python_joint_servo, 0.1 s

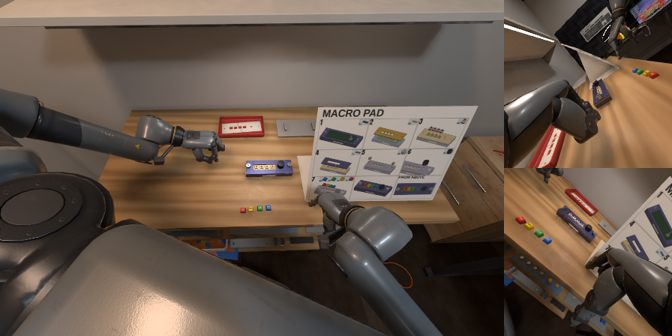R joints -4 41 -46 143 7 -77 32, 366 -85 54, -4 -2 -100, 88 48 -5, 62, tips 17 -8 123, 28 97 126, 6 44 74, -13 40 67. L joints 69 97 -122 112 27 36 31, 450 286 58, 19 -36 -91, -43 81 -40, 0, tips 34 -48 86, 23 -37 119, 6 -44 75, -13 -40 67. Torso joints 634. Head 22 56. Camera 116 26 597, 52 21 -83, 37 -93 0
right.servo_j([-0.077, 0.723, -0.795, 2.491, 0.125, -1.342, 0.559])
right.gripper.move(0.062)
right.move_thumb(0.017, -0.008, 0.123)
right.move_index(0.028, 0.097, 0.126)
right.move_middle(0.006, 0.044, 0.074)
right.move_ring(-0.013, 0.040, 0.067)
left.servo_j([1.201, 1.698, -2.132, 1.951, 0.470, 0.627, 0.542])
left.gripper.move(0.000)
left.move_thumb(0.034, -0.048, 0.086)
left.move_index(0.023, -0.037, 0.119)
left.move_middle(0.006, -0.044, 0.075)
left.move_ring(-0.013, -0.040, 0.067)
torso.move(0.634)
head.move(0.382, 0.978)

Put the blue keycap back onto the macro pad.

right.servo_j([-0.055, 0.637, -0.884, 2.465, -0.007, -1.410, 0.646])
right.gripper.move(0.050)
right.move_thumb(0.017, 0.003, 0.122)
right.move_index(0.027, 0.091, 0.125)
right.move_ring(-0.013, 0.040, 0.066)
left.move_thumb(0.026, -0.046, 0.082)
left.move_index(0.024, -0.047, 0.124)
